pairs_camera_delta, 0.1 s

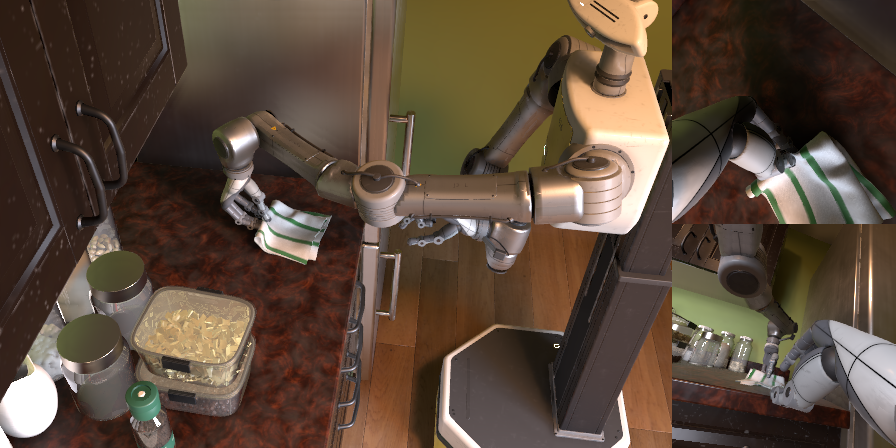R 164 19 1640, -90 41 18, -44 -81 -37, 15, tips 15 29 134, 16 73 136, 7 47 80, -11 43 71. L -171 -14 1697, 59 69 42, 76 -29 -58, 0, tips 17 -41 134, 26 -53 135, 6 -53 136, -11 -51 132. Camera 2099, 1 -73 -69

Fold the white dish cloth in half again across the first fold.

R: position x=+0 y=+0 z=+0 rotation rx=+0.1 ry=+0.0 rz=-0.1 grip=+1 thumb thumb_x=+0 thumb_y=+0 thumb_z=+0 index index_x=+0 index_y=+0 index_z=+0 middle middle_x=+0 middle_y=+0 middle_z=+0 ring ring_x=+0 ring_y=+0 ring_z=+0 | L: position x=-1 y=+0 z=+1 rotation rx=-0.1 ry=-0.2 rz=+0.3 thumb thumb_x=+6 thumb_y=-44 thumb_z=-25 index index_x=-9 index_y=+26 index_z=-14 middle middle_x=-1 middle_y=+15 middle_z=-9 ring ring_x=+0 ring_y=-1 ring_z=+0
